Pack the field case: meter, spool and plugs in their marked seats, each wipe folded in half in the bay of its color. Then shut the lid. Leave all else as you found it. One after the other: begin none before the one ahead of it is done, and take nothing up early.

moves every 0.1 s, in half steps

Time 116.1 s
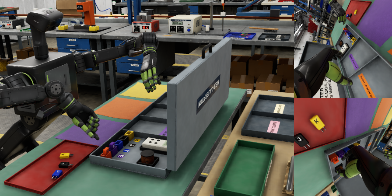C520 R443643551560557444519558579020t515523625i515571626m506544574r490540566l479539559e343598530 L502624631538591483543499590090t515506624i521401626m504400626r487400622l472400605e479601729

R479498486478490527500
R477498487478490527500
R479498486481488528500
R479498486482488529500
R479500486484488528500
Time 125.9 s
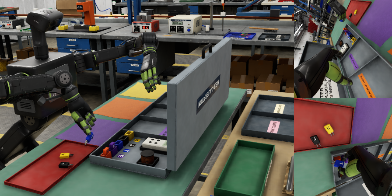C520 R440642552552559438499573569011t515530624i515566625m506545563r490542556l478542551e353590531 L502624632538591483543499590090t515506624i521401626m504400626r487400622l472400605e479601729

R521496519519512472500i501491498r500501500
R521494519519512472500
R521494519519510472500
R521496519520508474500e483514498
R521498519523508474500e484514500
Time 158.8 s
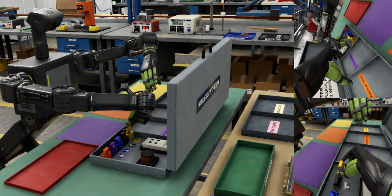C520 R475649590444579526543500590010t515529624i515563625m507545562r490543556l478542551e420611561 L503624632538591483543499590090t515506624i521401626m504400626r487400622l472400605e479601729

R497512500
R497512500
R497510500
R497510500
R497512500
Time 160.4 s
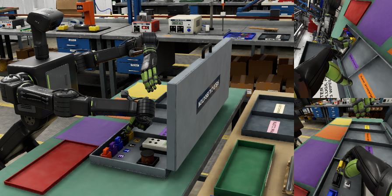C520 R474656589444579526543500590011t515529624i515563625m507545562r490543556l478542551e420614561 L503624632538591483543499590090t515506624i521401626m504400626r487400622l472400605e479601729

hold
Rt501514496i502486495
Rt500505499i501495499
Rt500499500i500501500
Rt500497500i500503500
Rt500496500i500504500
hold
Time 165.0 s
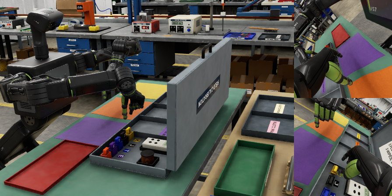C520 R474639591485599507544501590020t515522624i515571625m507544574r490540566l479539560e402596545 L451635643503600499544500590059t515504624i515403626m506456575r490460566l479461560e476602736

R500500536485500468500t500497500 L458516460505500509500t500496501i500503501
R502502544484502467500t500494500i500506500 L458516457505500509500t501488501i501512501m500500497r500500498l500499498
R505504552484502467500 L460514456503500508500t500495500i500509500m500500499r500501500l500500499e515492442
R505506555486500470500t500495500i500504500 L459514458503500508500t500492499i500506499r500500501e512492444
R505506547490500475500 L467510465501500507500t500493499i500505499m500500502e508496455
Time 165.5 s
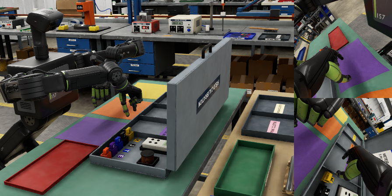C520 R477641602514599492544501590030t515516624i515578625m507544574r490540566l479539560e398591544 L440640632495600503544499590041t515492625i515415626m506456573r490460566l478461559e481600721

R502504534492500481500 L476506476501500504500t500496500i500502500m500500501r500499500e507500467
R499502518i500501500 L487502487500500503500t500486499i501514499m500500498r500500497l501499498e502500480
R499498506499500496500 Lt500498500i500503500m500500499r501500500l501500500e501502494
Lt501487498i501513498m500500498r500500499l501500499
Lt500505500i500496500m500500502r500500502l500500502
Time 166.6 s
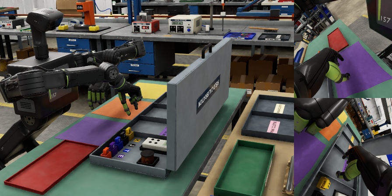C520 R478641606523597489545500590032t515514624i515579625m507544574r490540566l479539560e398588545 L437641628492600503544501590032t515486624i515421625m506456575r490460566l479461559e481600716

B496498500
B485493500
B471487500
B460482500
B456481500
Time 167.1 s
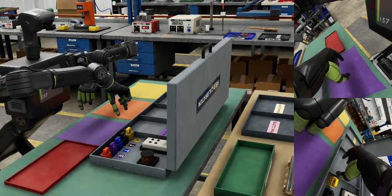C520 R463641607523597489545500590032t515514624i515579625m507544574r490540566l479539560e386588545 L422641629492600503545501590032t515486624i515421625m506456575r490460566l479461559e470600717

L496498498 B460483500
B472488500
B488494500
R511506501
hold
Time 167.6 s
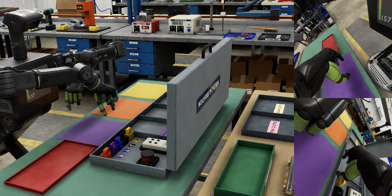C520 R453642608523597489545500590032t515514624i515579625m507544574r490540566l479539560e373588546 L413641629492600503544501590032t515486624i515421625m506456575r490460566l479461559e456600717

hold
hold
hold
hold
hold
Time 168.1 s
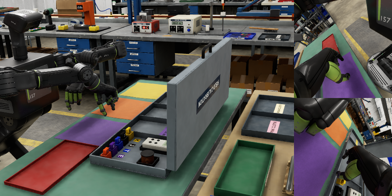C520 R453641608523597489545500590032t515514624i515579625m507544574r490540566l479539560e373588545 L412641629492600503544501590032t515486624i515421625m506456575r490460566l479461559e457600717

hold
hold
R498512501 L497512500
R501528502 L498528501
R501546502 L500544500
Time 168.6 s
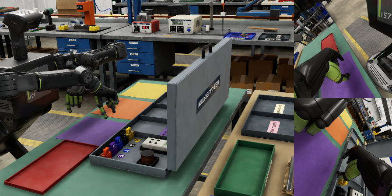C520 R453646608523597489545500590032t515514624i515579625m507544574r490540566l479539560e374589546 L412645629492600503544501590032t515486624i515421625m506456575r490460566l479461559e457602717

R504556502 L502554499
R504558502 L502558499
R502552503 L502554499
R501544502 L500546497500500497500
R500538500 L499536498e501512494
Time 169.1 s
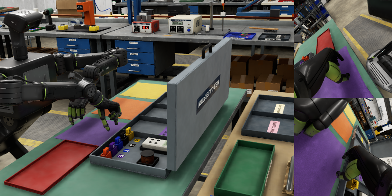C520 R454659608523597489544500590032t515514624i515579625m507544574r490540566l479539560e377596546 L413659629492600504545500590032t515486624i515421625m506456575r490460566l479461559e457610717

R499528498 L497528500e500508497
R497520500 L498522501500500500500
R498514501 L497516500
R497514502 L499512498
R497510500 L497510500
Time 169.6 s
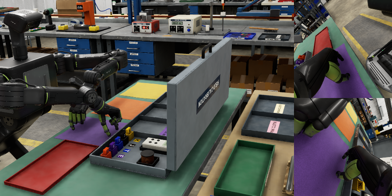C520 R454665608523597489545500590032t515514624i515579625m507544574r490540566l479539560e378598546 L413665628493600504545500590032t515486624i515421625m506456575r490460566l479461559e458612717

R497506500 L498508501
R497502500
hold
hold
Rt500505500i500495500 Lt500495500i500505500
hold
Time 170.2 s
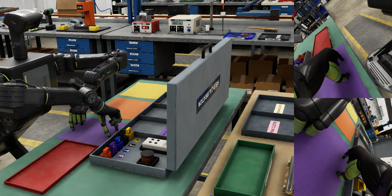C520 R454666608523597489545500590031t515515624i515578625m507544574r490540566l479539560e378599546 L413666629492600504545500590030t515484624i515421625m506456575r490460566l479461559e458613717

Rt500511500i500490500 Lt500489500i500511500
Rt501506500i501495500 Lt500496500i501505500
Rt502517497i502483497m500500497r500500497l500500498 Lt501485497i502516497m500500497r500500498l500500498
Rt503527492i504473491l501500497 Lt502475493i504527492r500500497
Rt503528491i504472490m500500497r500500497 Lt502473491i503529490m500500497r500500497l501500497
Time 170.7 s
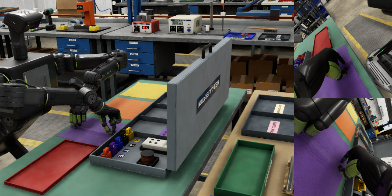C520 R454666608523597489545500590003t516533622i517559622m507544572r490540564l479539558e378599546 L413666629492600504545500590005t516467622i517438623m506456572r490460565l479461558e458613717

Rt502520493i503482493m500500497r500500497l501501497 Lt502480493i503520493m500500497r500500497l501499497
Ri501490497m500500497r500500497 Lt501485495i502514495m500500497r500500497
Rt498491505i496511506m499500504r500500504l500500503 Lm500500497r500500497l500500498
Rt498492505i496510505 Lt501483494i502516494m500500497r500500497l500500498
Rt499496502i498506502m500500504r500500504 Lt502482493i503518493m500500497l500500498
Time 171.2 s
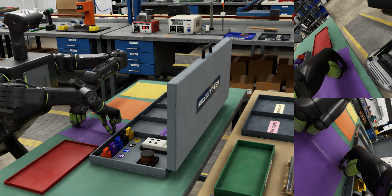C520 R454666608523597489545500590001t515535624i516558625m506544574r490540566l479539559e378599546 L413666629493600504545500590000t518460621i520445623m506456567r490460560l479460554e458613717

Rt502513496i502489496m500500498r500501498l500500499 Lt501481492i502519492m500500497r500499497l500499498
Rt503525490i504477490r500500497l500500497 Lt500480491i500520491m500500497l500499498
Rt503522491m500500497r500500497 Lt501479491i501521490
Rt502520490i503481490m500500497r500500497l501500497 Lm500499498r499499498l500499499
Rt499497503i497503503m500500503r500500503l500500503 Lt502478490
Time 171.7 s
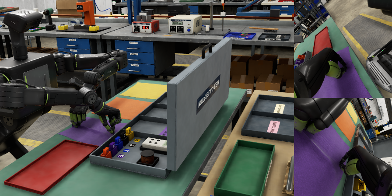C520 R454666608523597489545500590000t515544621i518552623m506544570r490540562l479539556e378599546 L413666628493600504545500590000t516460622i517446623m506456563r490458557l478459551e458613717

Li504521490
Rt500499502i499502502 Lt502477490r500498499
Rt500504501i500498501l500500501
Rt501505500i501497500 Lt503477490i504522489
Rt500506500i500496500
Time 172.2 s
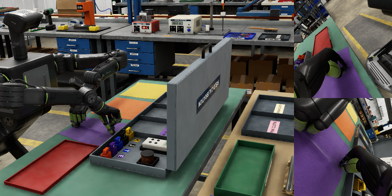C520 R454666608523597489545500590000t514541626i517553626m506544574r490540566l479539560e378599546 L413665628493600504545500590000t516460622i517445623m506455563r490457556l478459551e458613717

Rt501507499i501494499
Rt501507498i501496499
Rt502519494i503483494m500500498r500500498l500500498
Rt503530487i505473487m500500497r500500497l500500497
R500502500t505535484i506468483m500500497l501500497
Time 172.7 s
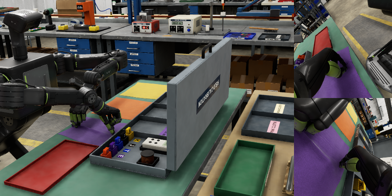C520 R454666608523597489545500590000t513543625i517551626m506544572r490540564l479539558e378599546 L413665628493600504545500590000t516460622i517445623m506455563r490457556l478459551e458613717

Rt505534484m500500497r500500497l501501497
Ri506469483m500500497r500500497
Rm500500497r500500497l500500498
Rm500500497r500500497l500500498
Rm500500497r500500497l500500498
Rm500500497l500501498
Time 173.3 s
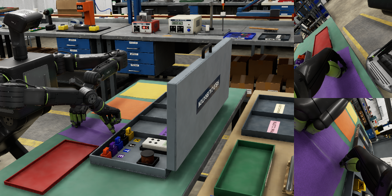C520 R455666609523597489544500590000t510545625i517550625m506544568r491540559l479540553e378599546 L413665628493600504545500590000t516460622i517445623m506455563r490457556l478459551e458613717

Rm500500497r499501498l500501498
Rm500500497
Rl500501499
Rm500500497r500501499l500501499
Lt502477489
Rr500502499
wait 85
Li504523489
hold
hold
R498496497 L497504500t502477490i504522489
R498492497t508531486 Lt501487495i502513495m500500502r500501502l500500501
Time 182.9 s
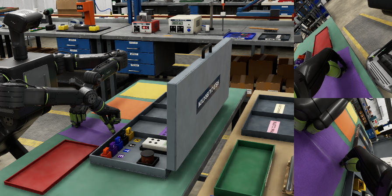C520 R454666608523597489545500590000t510545625i517550625m506545564r490543556l478542551e378599546 L413665628493600504545500590000t516460622i517446624m506455563r490457556l478459551e458613717

R499490498t508522491i504479490m500499501r500500502l500499501 Lt500503500i500497500m500501504r500502506l501502505
R498488501t506508496i501492496m500498506r500499504l501499502 L498504501t499511502i498490502m500501510r500503509
Rt504483501i498514500m500497507r500499506l501498507 Lt499521502i498479502l501502506
Rt504485500i498516500m500499507r500499504l500498505 Lr500501505
Rt503486500m500501505l500499503 Lt500516501i499482501m500500502l500500503
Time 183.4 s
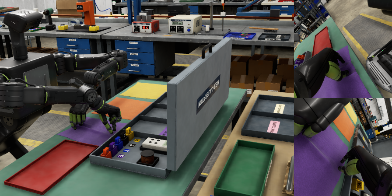C520 R455664608523597489545500590002t514534625i516559625m506543571r490541562l479540556e378598546 L413666628493600504545500590016t515475624i515433625m506456573r490460565l479461558e458613717

Rm500500502r500500502l500500502 Lt500510500i499487500m500500501
Rm500500502r500500502 Lt500507500
Rr500500502 Li500493500
Rr500500502l500500501 Lt500501500i500496500
Lt501492500i501508500m500500499r500500499l500500499
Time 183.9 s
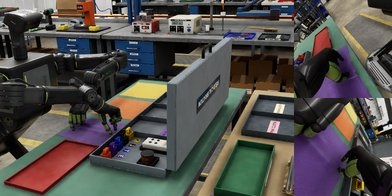C520 R455664608523597489545500590013t515527625i515566625m506543575r490541564l479540559e378598546 L413666628493600504545500590028t515482624i515421625m506456574r490460566l479461559e458613717

Rr500499501 Lt501482498i502517498m500500497r500500497l500500497
Rr500499501l500499501 Lt502473493i503527494
Lt502475493i503523494m500500497r500500497
Rt500495500i500505500 Lt501487496i501511497m500500498r500500498l501500498
Lt499502501i499497501m500500499r500500499l501500499
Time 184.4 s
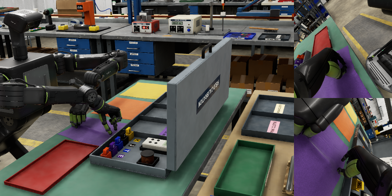C520 R455664608523597489545500590016t515525625i515569625m506543575r490540566l478539560e378598546 L413666628493600504545500590000t517459620i517444621m507456570r490460562l479461556e458613717

Lt499516504i498485504m500500502r500500502l500500502
Lt499526504i498477504
Lt499524503i498480503l500500503
Lt499518501i499483501m500500502r500500502
Lt499511500i499487500m500500503
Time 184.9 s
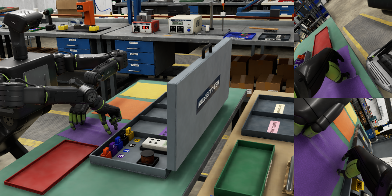C520 R455664608523597489545500590020t515522625i515571625m506543575r490540566l478539560e378598546 L413666628493600504545500590029t515484624i515423625m507457573r490460565l479461559e458613717

Lt500509500i499488500l500500501
Lt500508500i500492500
Li500496500
Lt500507500i500496500
Li500498500
Lt500497500i500503500m500500499
Lt501489500i501510500m500500497r500499498l500500498
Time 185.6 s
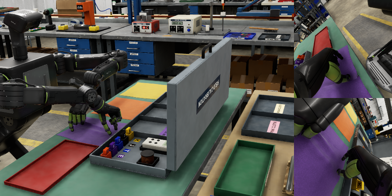C520 R455664608523597489545500590020t515522625i515571625m506543575r490540566l478539560e378598546 L413666628493600504545500590039t515489624i515414625m507456574r490460566l479461560e458613717

Lt501482499i501517499r500500497
Lt501481498i501518499m500500497l501500497
Lt501486498m500500497r500500497
L497494500t500493499m500500497r500500497l501499497
L498488501l500500498
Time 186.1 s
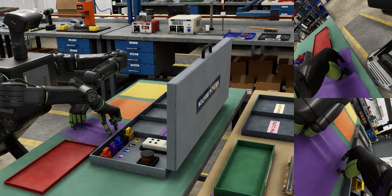C520 R455664608523597489545500590020t515522625i515571625m506543575r490540566l478539560e378598546 L413666628493600504545500590011t516470622i516432624m507456569r490460562l479461556e458613717

L497484500t500503501i500499500m499500500r499500500l501500500
L497484500t499509502i499494501m500500503r500500502l500500502
Lt499513502i499491501m500500502l500500504
L497496500m500500502r500500502
L497498500t500506500m500500503r500500502
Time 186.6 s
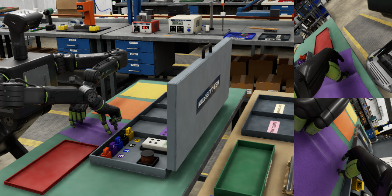C520 R455664608523597489545500590020t515522625i515571625m506543575r490540566l478539560e378598546 L413663629493600504545500590023t515479625i515426625m506456571r490460563l479461558e458611717

Lt500494499i500503500r500500503
Lt501487498i501509499m500500501r500500501l500500499
Lt500496500i500502500m500500501r500500501l500500501
Lt501492499i501508499m500500499r500499499l500500499
Lt500504501i500499501m500500501r500500501l500500501
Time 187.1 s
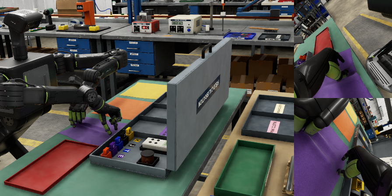C520 R455664608523597489545500590020t515522625i515571625m506543575r490540566l478539560e378598546 L413663628493600504545500590016t515474624i516430625m506457573r490460565l479461559e458611717

hold
Li499497501
Li499499500
Lt500501500
L495498497t500499500i500501500
L490496487
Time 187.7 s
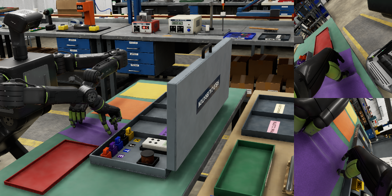C520 R455664608523597489545500590020t515522625i515571625m506543575r490540566l478539560e378598546 L413663628493600504545500590019t515477624i515429626m506457574r490460566l479461560e458611716

L484496480t500497499i500504499
L479496471t500488498i501512497m500500498r500499498l500500498
L478498469t500496500i500506500m500499500r500499500l501500500
L480502475t500498501m500500501r500500501
L486508486t500499500i500501500m500500501r500500501l500500501
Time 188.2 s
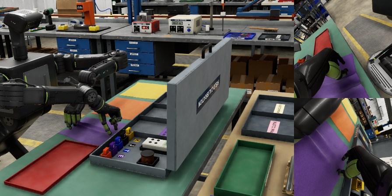C520 R455664608523597489545500590020t515522625i515571625m506543575r490540566l478539560e378598546 L409663622493600504545500589009t515470624i516436625m506456574r490459566l479461559e458611708

L493512495t501488497i501511497m500500497r500500497l500500498
L498512497t500501500i500499500m499500500r499500500l500501500
L498512494t500504501i499496501m500500501r500500501l500500501e501500492
L496508488m500500502
L494502479
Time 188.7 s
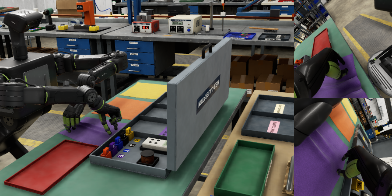C520 R455664608523597489545500590020t515522625i515571625m506543575r490540566l478539560e378598546 L408666620493600504545500590008t516470624i516438625m506456574r490460566l479461560e458612705

L491502476
L492504473t498497500i499497501
L492504471t497493499
L492504471t497490499
L491498476t497487498
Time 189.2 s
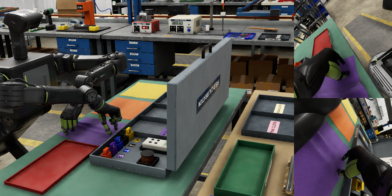C520 R455664609523597489545500590020t515522625i515571625m506543575r490540566l478539560e378598546 L406666614493600505544499590017t516479626i515437625m506456574r490460566l479461560e458612698

L494490487t497487497
L498482497t499492498i500497500
L500476510t501501500i500499500
L507480525t501508501i500497500
L515488539t501508501
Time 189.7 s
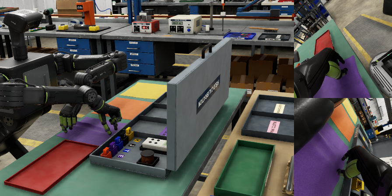C520 R454664608523597489545500590020t515522625i515571625m506543575r490540566l478539560e378598546 L407662614493600504544500590009t514469624i515434626m506456574r490459566l479461560e458610699

L521494552t501508501i500495500
L523498558
L521500552t500505500i500496500e497498561
L517500540
L510498525
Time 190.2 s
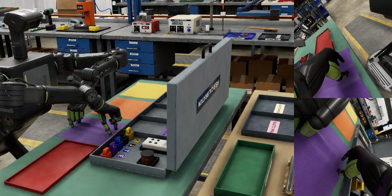C520 R455664608523597489545500590020t515522625i515571625m506543575r490540566l478539560e378598546 L412661627493600504544500590021t515478624i515428626m506456574r490459566l479461560e458610715

hold
hold
hold
hold
R493498498t500499500i500501500 L502506506t500501500i500498500
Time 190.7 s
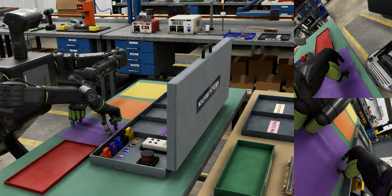C520 R455664608523597489545500590020t515522625i515571625m506543575r490540566l478539560e378598546 L413661628493600504545500590022t515479624i515428626m506456574r490459566l479461560e458610717

R488498494 L507512512t500502500
R491500495 L506514511
R495504497 L503512508
R497508500 L501510504
R498506501 L500508500
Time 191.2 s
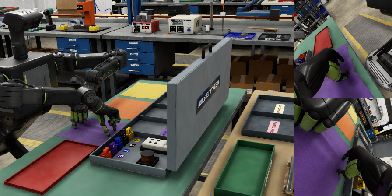C520 R453665607523597489545500590021t515521625i515572625m506543575r490540566l478539560e377598545 L415665631493600504545500590024t515480624i515426626m506456574r490459566l479461560e457613720

R498506501 L499508498
R497506500 L497506500
L498506501
R499508498
L498506501i500499500
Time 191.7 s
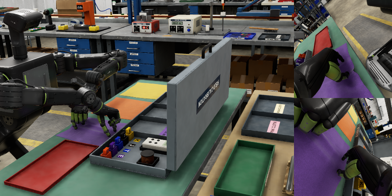C520 R453666608523597488545500589022t515521625i515572625m506543575r490540566l478539560e377599545 L415666630493600503545500590024t515480624i515426626m506456574r490459566l479461560e457613720

Rt501505500i500496500 Lt501496500i500504500
Rt501511498i501491498m500500498r500500499l501501499 Lt501490498i501510498m500500499r500500499l500500499
Rt502522495i502481495m500500497r500500497l501500497 Lt502479496i502521495m500500497r500500497l500500497
Rt503529491i504476492m500500497 Lt503472492i504529491l501500497
Rt503524493i502484495m500500497r500500497l501500497 Lt502481494i503522493m500500497r500500497
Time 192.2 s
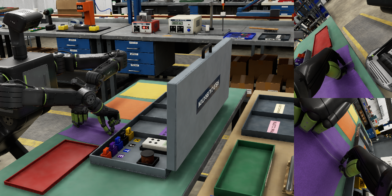C520 R453667607523597488545500589000t515538621i518553621m506543572r490540563l479539557e377599545 L415667630493600504545500590000t517461620i518446621m506456572r490460564l479461557e457614720

Rt500489503i497514504m500500502r500500502l500500502 Lt500493498i500506499m500500497r500500497l501499497
Rt500484504i497518505r500500502 L496500501t499499501i499500501m500500497
R497502500t499481505i496520505m500500502 Lt499502502i499498502m500500497r500500497l500500498
Rt500491503i498509503m500500501r500500502 Lt500503502m500500497r500500497l500500498
Rt501506499i500496499r500500501 Li500498502m500500497l500500498
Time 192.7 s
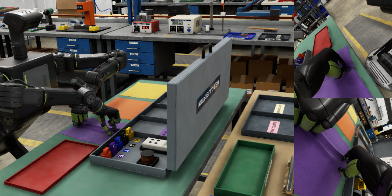C520 R453666608524596489544499590013t514528624i515568626m506543574r490540565l479539559e377599545 L415666631493600504544500590000t516460622i517445623m507456567r490460560l479460554e457614720

Rt502516496i502485496m500500497r500500498l500500498 Lt499504502i499497502r499499498
Rt502519495i503482495l501500497 Lt499505502i499496502m500499500r499499500l500499500
Rt503520494i503485495m500500497r500500497 Lt499502501i499498501m500500502r500499502l500500502
Rt504521492i503484493m500500497r500500497l501501497 Lt500497499i500503499
Rt504519492i503485493m500500497r500500497 Lt500494498i501506498m500500499r500499499l500500499
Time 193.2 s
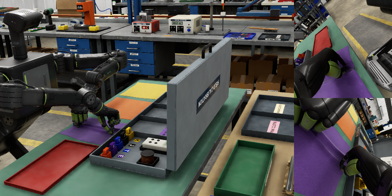C520 R453667607523597489545500589000t515542621i518552621m506543570r490540562l479539556e377599545 L415666630493600504545500590000t516461622i517446623m507456567r490459560l478460555e457613720

Rt503518492m500500497r500500497l500500498 Lt501487495i502513495
Rt503519491i503484492m500500497r500500497l500500498 Lt502479491i504520490m500499498
Rt504520491i503483492m500500497l500500498 Lt502478490i504521489m500500498r500499498l500499498
Rm500500497r500501497l500501498 Lm500500498
Rm500501497 Lt502478490m500500498r500499498
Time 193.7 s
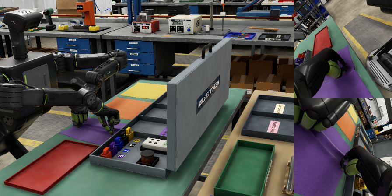C520 R454666607524597489545500590000t514544621i518551622m506543565r490540558l479540552e377599545 L415666630493600504545500590000t516460622i517446623m507455564r490457557l478458551e457613719

Rt504520490i502482491l500501499 Li504522489
Rt501498503i497505503m500500510r500500509l500499507 Lt502477490
hold
Ri498504503
Rt502503501i500501502
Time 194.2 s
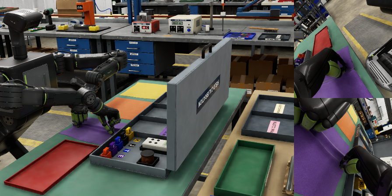C520 R453666608524597489545499590000t513541624i517553624m507543574r490541566l479539559e377599545 L415666630493600504545500589000t516460622i517446623m507455563r490457556l478458551e457613719

R497504500t502504500i500500501l500500501 L500502500
R498502497t502505500i500498501 L500498500
R499496498t502506499i500497500 L500494500
R497490500 L498488501i505523489
R498484501t502507498i501495498 L497482500t503477489
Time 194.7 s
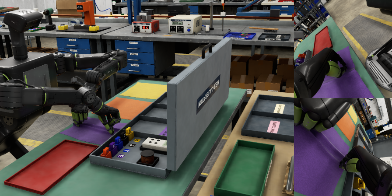C520 R453665607523597489545500590000t513542625i516552626m506544574r490541566l479539560e377598545 L415665631492600504545500590000t516460623i517446624m507455563r490457556l478458551e457613720

R497480500t503517494i503484494m500500498r500500498l500500498 L497480500
R497480500t504528487i505474487m500500497r500500497l501500497 L497480500t503476489i505524488
R497482500t505535484i505470483m500500497 L497482500
R497484500t503503499i499501500m500500497r500500497l501501497 L497484500
R497488500t506514494i501487494m500500497r499500497 L497488500t503475489
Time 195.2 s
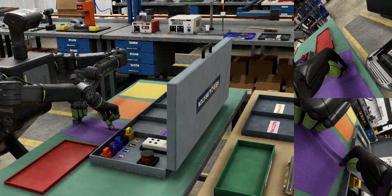C520 R453661607523597489545500590000t508547623i518546624m506544570r491541562l479540556e376597545 L415660631493600504545500590000t516460623i517447624m507455563r490457556l478458551e457611720

R497492500t509515493i502487494m500500497 L497492500
Rt509521489i502480489m500500497r500500497l500500498
Rt508520490i501481489m500500497l500500498 Lt503474488i505525487
Rt506492504i498508503m500499500r500501500l499500500
Rt506491504m500499503r500500503l500500503
